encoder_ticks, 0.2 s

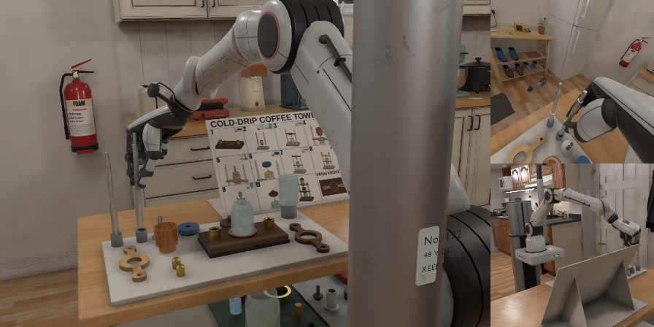R joints -6 42 64 24 56 -51, 809 224 173, -11 29 -95, 88 47 4, 0, tips 22 50 176, 24 78 178, 9 64 89, -14 60 80, -31 60 72. Torso joints 479. Camera -254 313 466, 92 -31 -25, -33 -94 -4
1981,2526,2774,2323,2681,1464,0,22,50,176,24,78,178,9,64,89,-14,60,80,-31,60,72,479

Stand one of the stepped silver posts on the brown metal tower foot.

1984,2522,2759,2307,2701,1470,0,23,60,174,25,66,174,9,64,89,-14,62,79,-31,60,72,480
